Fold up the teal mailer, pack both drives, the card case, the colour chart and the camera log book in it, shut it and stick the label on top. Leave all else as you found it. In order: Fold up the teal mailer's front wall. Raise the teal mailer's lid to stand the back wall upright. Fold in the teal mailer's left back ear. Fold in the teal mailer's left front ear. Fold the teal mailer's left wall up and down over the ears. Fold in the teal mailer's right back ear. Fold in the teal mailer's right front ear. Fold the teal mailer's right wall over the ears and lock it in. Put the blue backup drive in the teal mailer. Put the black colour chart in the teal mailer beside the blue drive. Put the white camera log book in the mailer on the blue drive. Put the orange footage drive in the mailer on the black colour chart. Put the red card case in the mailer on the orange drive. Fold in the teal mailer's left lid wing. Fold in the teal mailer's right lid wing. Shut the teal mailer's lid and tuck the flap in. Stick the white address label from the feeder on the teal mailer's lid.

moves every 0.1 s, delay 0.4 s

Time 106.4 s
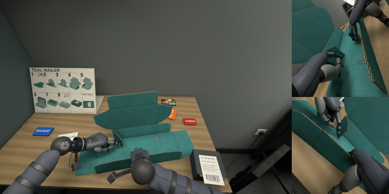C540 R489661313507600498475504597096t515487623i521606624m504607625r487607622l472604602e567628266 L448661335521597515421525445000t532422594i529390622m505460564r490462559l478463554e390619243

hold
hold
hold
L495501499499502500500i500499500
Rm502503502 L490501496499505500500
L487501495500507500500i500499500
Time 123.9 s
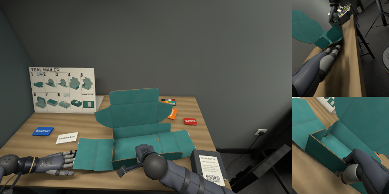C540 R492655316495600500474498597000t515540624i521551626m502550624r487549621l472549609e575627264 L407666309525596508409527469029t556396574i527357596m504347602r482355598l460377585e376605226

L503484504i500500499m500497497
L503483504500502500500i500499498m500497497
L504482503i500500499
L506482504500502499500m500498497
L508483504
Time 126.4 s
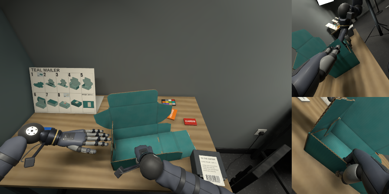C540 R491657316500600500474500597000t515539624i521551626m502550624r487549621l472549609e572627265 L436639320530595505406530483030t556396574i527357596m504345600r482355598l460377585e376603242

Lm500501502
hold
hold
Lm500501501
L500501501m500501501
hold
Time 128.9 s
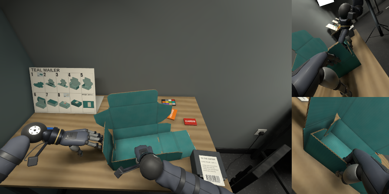C540 R491657316500600501474499597000t514539624i521551625m502550624r487549621l472549609e572627265 L438638321530595505406531483085t515505624i521406626m504402625r488402622l472401605e377605244

R501503498502500501500 L515494508t500493500i500505500m500502500r500502500
L513497505500500498500t501484499i500511499m500506499
L512499504501500498500t502474496i500515498m500508499
L511500503501500498500t500501500i500498500m500498500
L510500501m500494501
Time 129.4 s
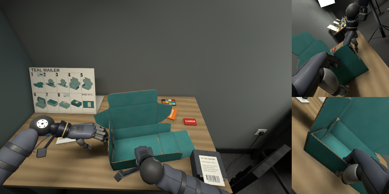C540 R491657316499600505475495597000t514539624i521551625m502550624r487549621l472549609e573628263 L445634326532594505407533483061t515493624i521416625m504417625r488417622l473413610e380607250

L510501501500500498500m499491501
L510501501m499493501
Rt502539477i498473485r502492496l499499500 L510503501500500499500
L509505501500500499500
L509507502500500499500i500498500
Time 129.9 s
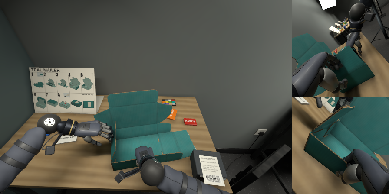C540 R492657316498600506474493596000t514539624i521551625m502550624r487549621l472549609e574628263 L452633328535593506408536484044t516482624i521422625m504422625r488418622l472416609e383609253

Rl500498499 L508508502
L507509502i500497500m501497501
L507510502
L506510501500500500500
L505510501i501500500m500498501
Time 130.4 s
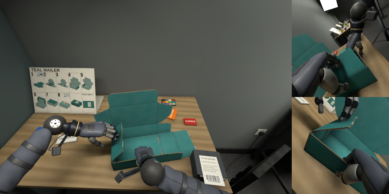C540 R492657316498600506474493596000t514540624i521551625m502550625r487549622l471549609e574628263 L456635329538592506409538484053t515488624i521420625m503418625r488418622l472416609e386612254

L504510500500500500500i500501500
L504510500m500499500
L504508500
L503506500
L501504500
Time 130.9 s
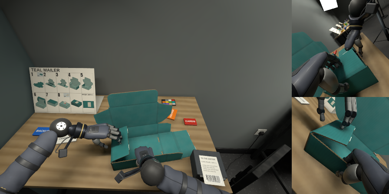C540 R491657316498600506474493596000t514540624i521551625m502550625r487549622l471548609e574628263 L459639329538592506409539484055t515488624i521418625m504417626r488418622l472416609e388614254

Lm500500501
hold
hold
Lm500501500
hold
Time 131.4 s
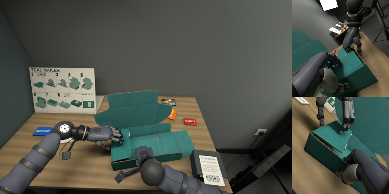C540 R491657316498600506474493596000t514540624i521551625m502550624r487549621l471548609e574628263 L461642329538592506409539484055t515488624i521418625m504417625r488418622l472416609e390615254

L501502500500500501500
L501504501500500502500m500501500
L502505501499500503500
L502506501499500503500m500501500
L502506501499500503500m500501500
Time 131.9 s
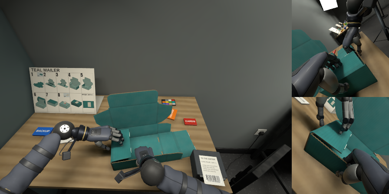C540 R491657316498600506474493596000t514540624i521551625m502550624r487549621l471548609e574628263 L461643329538592506409539484055t515488624i521418625m504417626r488418622l472416609e390615254

L502506501500500504500
Rt502538478l501498500 L502506501500500504500
L502507501499500504500
L502508501499500504500
L502507501499500504500
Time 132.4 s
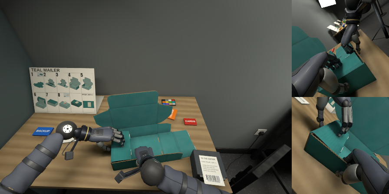C540 R491657316498600506474493596000t514540624i521551625m502550625r487549621l471548609e574628263 L461645329534594505408535483054t515488624i521418625m504419625r488418622l472416609e390615255

L502506501499500504500
L502506501499500504500
L501506501499500504500
L501506501499500504500
L501507500499500504500m499501501
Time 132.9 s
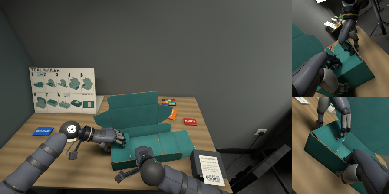C540 R491657316498600506474493596000t514539624i521551625m502550624r487549621l472548609e574628263 L462648330528596505406528483054t515488624i521418625m504418625r488418622l472416609e391615256

L502506500499500504500
L501505501500500503500
L501503501500500502500i500501500
hold
Lm501501499
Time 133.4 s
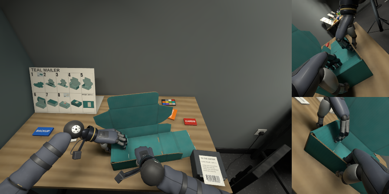C540 R491657316498600506474493596000t514539624i521551625m502550624r487549621l472548609e574628263 L462651330521598503404521483054t515488624i521418625m504418626r488418622l472416609e392615258

hold
Lt500499500m501502499r500501500
L499502500500500501500t500491500m500501500r500509500l500509500
L498503500499500502500t500488500m500500501r500512500l500511500
L496504499499500503500t500489500m500500501r500511500l500511500
L495505499499500504500t500495499i500504500m500502500r500502499l500499500
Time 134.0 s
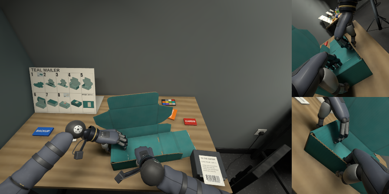C540 R491657316498600506474493596000t514539624i520551625m502550624r487549621l472548609e574628263 L463652330519598503403519483054t515488624i521419625m504419625r488418622l472416609e392615259

L495505499499500504500t501493499i500507500m500505499r500503499
L495504500500500503500t501494499i500508500m500506499l500499500
L496503500500500502500t500496499r500501500
Lt500497500i500505500m500504500r500501500l501504500
Lt500498500i500505500m500504500r500501500l501504500
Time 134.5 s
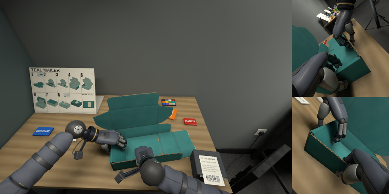C540 R491657316498600506474493596000t514539624i520551625m502550624r487549621l472548609e574628263 L461653329515599502403515483044t515479625i521420625m504419626r487425622l472427610e392614259

Lt500498500i500505499
Lt500496499i500507499m500504499r500502500l500503500
Lt500494499m500504499
L499501500500500501500t500493498i500506499m500504499r500502500
L497503500499500503500t500492498i500506499m500504500r500502500l500501500
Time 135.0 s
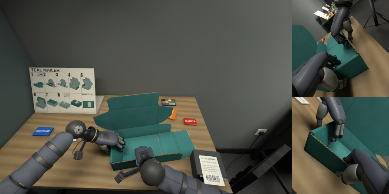C540 R491657316498600506474493596000t514539624i520551625m502550624r487549621l472548609e574628263 L460655329511599502402512483033t516473624i521425626m504425625r487426622l473427610e391614260

L496504500499500505500t500492498i500507499l500502500
L496505500499500505500t501492499i500507499m500504500r500502499
Rt502538479m503491496l501498498 L497505500499500504500t501493499i499508499m500505499r500502499l500502500
L496505499499500503500t501493498i499509498l500502500
Lt501492497i499511497m500507498
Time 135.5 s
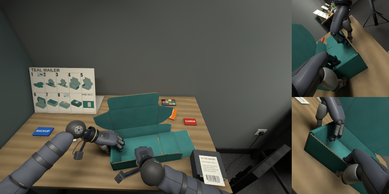C540 R491657316498600506474493596000t514539624i520551625m502550624r487549621l472548609e574628263 L459655329509600501402510483025t515469623i521429625m504429625r487428622l472430610e391614260

Rm500494498 Lt501491497
Rt502538478m499495498 Lt501490497i500512497r500502500
Lt501489496
Lt501488496i500513497m501507498
Rm500493497 Lt501487496m501508498r501502500
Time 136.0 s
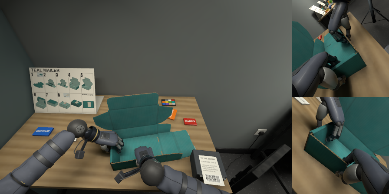C540 R491657316498600506474493596000t514539624i521551625m506550625r487549621l472548608e573628263 L458656329504600500402504483020t516465622i521431625m504430625r487430621l472433610e391613261

Lt501486495i499514497r501503500
Lt501485495
Lt501484494i499515496m500509497
Lt502483494i500516496r500504499
Rt503538479m501493496 L497505500
L497504500t502481492i499517495
L497503500
L497501500t502479491i499517495m500510497r500504499
L498500500
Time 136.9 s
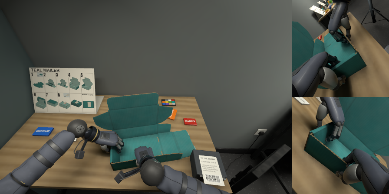C540 R491657316498600506474493596000t514539624i521551625m504551626r487549621l472548608e573628263 L458656329504600500402504483019t516465622i521431625m504430625r488431622l472433610e391613261

Lt502476490i500520494m500512497l500501500
Lt503475489r500504499l500502500
Lt503474489i499520494r500504499
Lt503472487i499520493m501511496r500504499l500502500
Lt503471486i499520493m501511496l500502500
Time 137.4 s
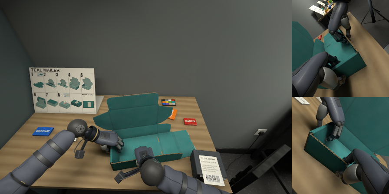C540 R491657316498600506474493596000t514539624i521551625m505551625r487549621l472548608e574628263 L458656329504600500402504483018t516465622i521432625m504431625r488431621l472433610e391613261

Lt503470485i499521493m500512496r500504499l500502500
hold
Rm500494497l502498499 Lt504470485i499520493r500503499l500502500
Lt504470484i499517493m501509497r501503500l500502500
Lt504470484i499518493m501509497l500503500
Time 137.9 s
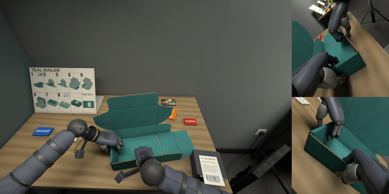C540 R491657316498600506474493596000t514539624i521551625m505551625r487549621l472548608e574628263 L458656329504600500402504483013t516463622i522435625m504435624r487434621l472436610e391613261

Lt505469483i498519492m501510496
Lt505468482i498520492m500511496r500503499l501504499
hold
hold
hold
L502500500500500501500
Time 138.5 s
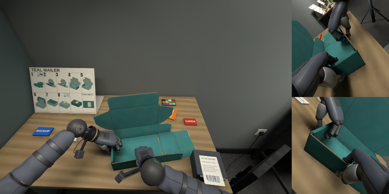C540 R492657316498600506474493596000t514539624i521551625m505551625r487549621l472548608e574628263 L457656329503600500402503483003t516459622i522441624m504440624r488438620l472439610e391613261

L502501500500500502500
L502503500500500503500
L502504500500500503500
L502506500499500504500
L502507500499500504500m501511495
L501508499499500503500
Rt504538479 L501508499499500503500
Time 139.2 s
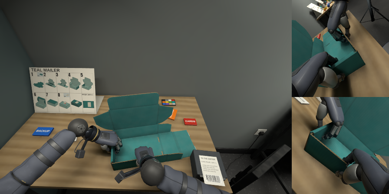C540 R492657316498600506474493596000t514539624i521551625m505551625r487549621l472548608e574628263 L457656329501600500401501483003t516459622i521441624m504440624r488439620l472440609e391613262

hold
hold
hold
hold
hold
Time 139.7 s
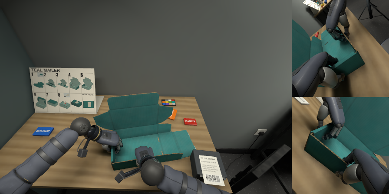C540 R491657316498600507474493596000t514539624i521551625m505551625r487549621l472548608e574628263 L457656329495600499401495483003t516459622i521441624m504441624r488440620l473441609e392612264

Rt501520492i499486494m500496499r501496498l501499500
R500502499t499500500i500499500m500499500r500499500l500500501 L500506499
R500500499t500499500i500501500m500501500r500502500l500502500 L500505499
R500498499t500498500i500502500m500503500r500503500l501500499 L500503499m501512494r500502500
R500495499500500499500t500497499i500503499m500504499r500505500l499503500 L500502499
R500490499t500493500i500509499m500511500r500508499l499512501 L500501499
R500483499500500500500t500485500i500519499m500517500r500518500l499522500 Lr500503499
R500477500t500479501i500523500m500521500r500519500l500527500
R501472499t500484500m499516499r501520500l500518501
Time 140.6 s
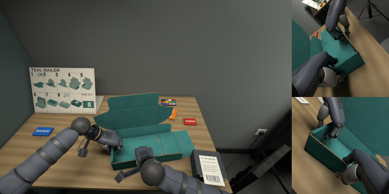C540 R492657315499600506474494596001t515537624i520554626m505553626r487551622l472549608e574628263 L457656329495600499402495484003t516459622i521441624m504441624r488440620l473441609e392612264

R503471498l501512500e497495512
R503476498m499504500 L499501501
R503481499r500502500 L497501503500501500500
R505487501500498500500 L493501507
R509491505501496500500i501500500 L489501510500502500500
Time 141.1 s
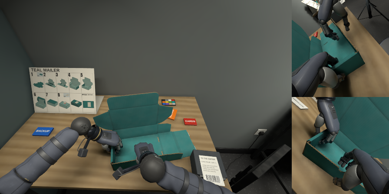C540 R492647315499600506474494596044t514517625i520577625m505575625r487573622l471577609e572627266 L457656329495600499402494484003t516459622i521441624m505441624r488440620l473441609e392612264

R515494510501494501500 L486501513500503500500
R520495513502492501500 L484501515500504501500
R524495516502489501500 L483501516500505501500t504468482i499519492m500513493r500503499
R526495518502487501500 L482501517500505500500
R528496520503486502500 L481501518500505500500
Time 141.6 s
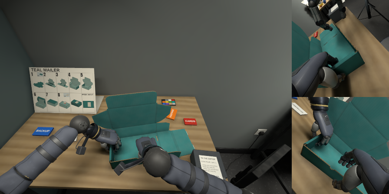C540 R495637315499600507472493596050t514514624i521579625m504579625r487580621l472581609e574624270 L455656331495600498401495486003t516459622i521441624m505441624r488441620l473442609e392611265

R528498521503485502500 L480501518500505500500
R529498523503485502500 L480501517500506500500
R528498524503485502500 L480501516500505501500
R525499523502485502500 L482501515501505501500
R521499521501486502500 L484502514501504500500
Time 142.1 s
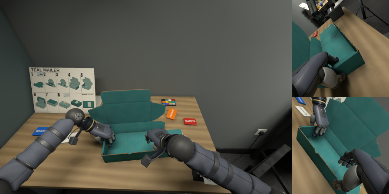C540 R507634324495599510452489587050t514514624i521579625m504579625r487580621l472581609e591617269 L445656340495600499400495494003t517459622i524441625m506441623r488441620l473442609e392608271

R517501521501487502500 L487502513500504500500t502468483r501504499l501502500
R515503521501487502500 L489502511500503501500
R515507523501486502500 L492502508500502501500
R515510525501484502500 L494502505
R515513526501484502500
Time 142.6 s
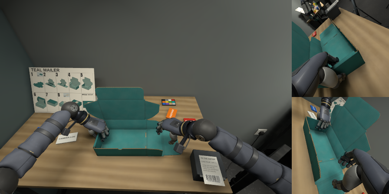C540 R521633336489599512431483570050t514514624i521579625m504579625r487580621l472581609e607605268 L436656348495600500400495504003t517459622i524441625m506441623r487441620l473442609e394605277

R514514527501484501500 L498504501
R512516527501483501500 L499505500
R512516527501483502500 L499507500
R511517526501484502500 L499508501
R511518526501485501500 L499509501r500504498l502501499
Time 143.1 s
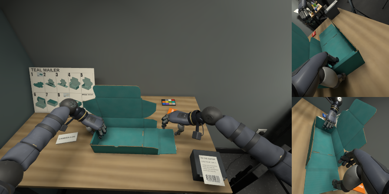C540 R529637349482598510415480549050t514514624i521579625m504579625r487580621l472581609e608599273 L432656352495600500400495507003t518460623i524441625m506441623r488442620l474443609e396603281

R511517525501487501500
R510515523500488501500
R508514520500490500500 Lm499513493l500499500
R506512517501492500500
R505509512500494500500
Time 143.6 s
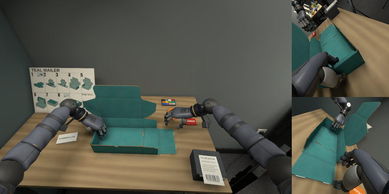C540 R535646363477597505405476521050t514514624i521579625m504579625r487580621l472581609e595600285 L432656352495600500400495507003t518460623i524441624m506442623r488442620l474443609e396603282

R503506508500496499500 Ll498499500
hold
hold
L499509501
hold
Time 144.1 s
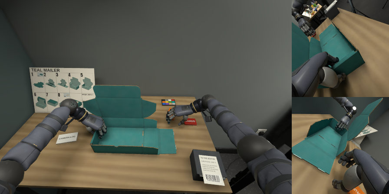C540 R539652371473596501404473504050t514514624i521579625m504579625r487580621l472581609e578593299 L432656352495600500400495508003t518460623i524441624m504442623r488442620l475442609e396603282

hold
hold
R499502503
R499503504
R498502504
hold
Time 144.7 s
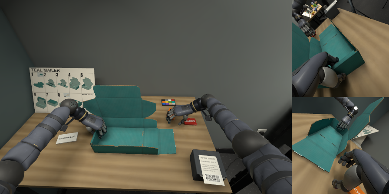C540 R540652372475597501403474502050t514514624i521579625m504579625r487580621l472581609e576592300 L432656352495600500400495508003t518460623i524441624m504442623r488442620l473441609e396603282

hold
Lt501469483i496520492m501513493r501505498
Rt507503501i500505500m500501500
Rt531518498i501522498m500512501r500506501l500501500
Rt551541485i503544488m500535501r498525500l497509498 Li493520491
Rt547560468i504550480m500556490r497546491l493522493
Rt518568456i504537479m500554480r496549482l491530485 Lt503464478m500508497r499501500
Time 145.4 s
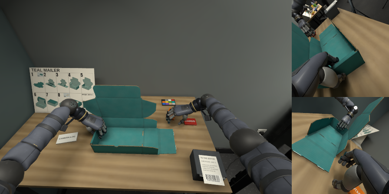C540 R539653373475597501403475502050t514514624i521579625m504579625r487580621l472581609e574591301 L432656352495600500400495508003t518460623i525441624m504442623r488442620l473441609e396603282

Rt493552463m500533482r497533482l492530480
Ri501507493r499515489l495518486 Li504521490
Rt489509495i501503497m500505495r499508493 Lt504466479r500503499
Rt496497506i501494506m500474515r500493505l499500499
Rt491489513i502486512m501418511r503443518l503474515
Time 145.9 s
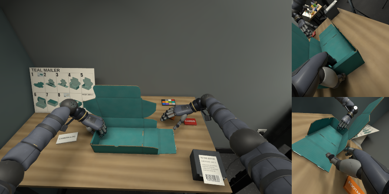C540 R540653373475597501403475502045t574573595i525633608m504634618r484624615l466602602e574591301 L432656352495600500400495508003t517459622i516442624m504442623r488442620l473441609e396603282

Rt484483516i502474518m501396472r507403491l512432507 Lt502467480m500510496
Rt478484511m501424443r507413450l516421474
Rt482488506i501486507r505456439l511447454
Rt489495501i500493503r501493463l506484461
Rt497497501m500500493l503500483
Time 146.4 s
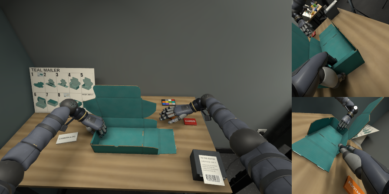C540 R540653373475597501403475502012t556597583i528633607m504615625r483623614l461614593e574591301 L432656352495600500400495508003t518459622i518441625m505441623r487441620l473441609e396603282

Rt500497501m500501495l501501494
R498503504500501500500t501497501r500500499l501500497
R495506507500503500500
R491509510499505500500
R488512511499506500500 Lt501467481
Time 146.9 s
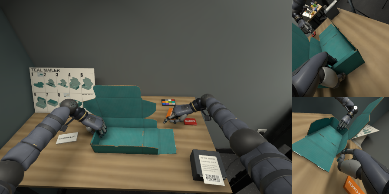C540 R540653373475597501403475502000t532581594i529610621m505539568r490537559l477537557e574591301 L432656352495600500400495508003t518459622i518441624m504441623r487441620l473441609e396603282

R486513510500506500500
R486512507500506500500e492505499
R486511505500506500500
R485511502500505500500
R485509500500504500500
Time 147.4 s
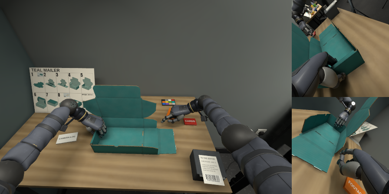C540 R536656376474597503404474509000t533578595i529609621m505540564r490537559l478537554e566588304 L432656352495600500400495508003t518459622i518441624m504441623r487441620l473441609e396603282

R488506501500503500500
R492504499500502500500 Lt500467481r501504499
R496502496
R499501493
R499501492
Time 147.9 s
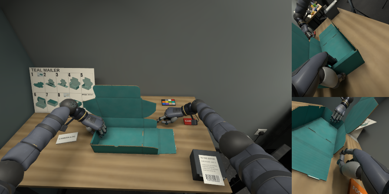C540 R528661377475597505405474518000t533578595i529609621m505540564r490537559l478537554e567595301 L432656352495600500400495508003t517459622i518441624m504441623r487441620l473441609e396603282

R499501492
R499501491
R498501489
R497501487 Lt499468481m500511496
R494501486i500501500
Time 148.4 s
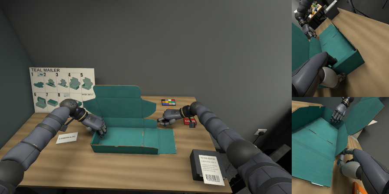C540 R526661374475597506405474520000t533578595i529609621m505540564r490537559l478537554e574600296 L432656352495600500400495508003t517459622i518441624m504441623r488441620l473441609e396603282

R493501485
R491501485
R487501486500501500500i502500500
R484501488500502500500i502500499
R481501489500502500500i502501499e506504493
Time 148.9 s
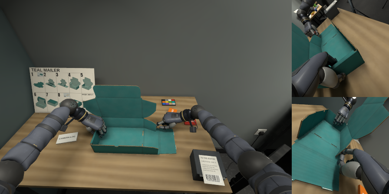C540 R525661367475597506405474520000t533578595i528610622m505540564r490537559l478537554e581605289 L432656352495600500400495508003t517459622i518441624m504441623r488441620l473441609e396603282

R480501492499503500500i502501499
R480501494499504500500
R480501495500505501500
R481501497500506500500
R482501499500507500500i500501500
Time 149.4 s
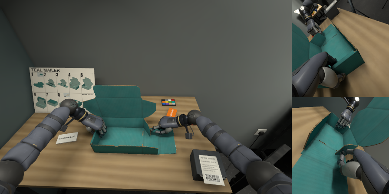C540 R518661359475597507406474522000t533578595i528609621m505540564r490537559l478537554e586608284 L432656352495600500400495508003t517459622i518441624m503441623r488442620l473441609e396603282

R482502500500508500500 Lt498468481m501510495r500504498
R485502501500508500500
R487501502500507500500
R489501503500506500500
R490501504500506500500i500502499
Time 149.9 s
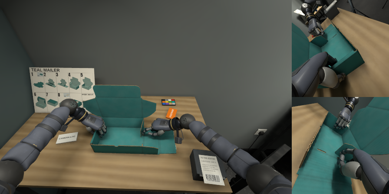C540 R508661356476597509409474532000t533578595i530609621m505540564r490537559l478537554e586610282 L432656352495600500400495508003t517459622i518441624m503441623r488442620l473441609e396603282

R491501505500505500500
R491501506500505500500i499503499
R494501505
R497501503500502500500
hold
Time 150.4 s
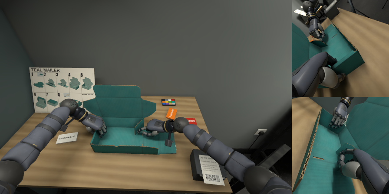C540 R502661356477597512414474544000t533578595i529609622m505540564r490537559l478537554e584612282 L432656352495600500400495508003t516459622i518441624m504441623r488442620l473441609e396603282

R500501502500500500500i500503499
hold
hold
R500501501
R504500500500497500500
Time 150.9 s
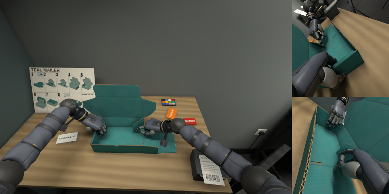C540 R500661357478596513416474548000t533578595i529609622m505540564r490537559l478537554e582613282 L432656352495600500400495508003t516459622i518441624m504441623r488442620l473441609e396603282

R509500499499494500500e508493503
R514500500499492500500
R517501500500492500500
R519501501500493500500
R522502502499493500500i500500499
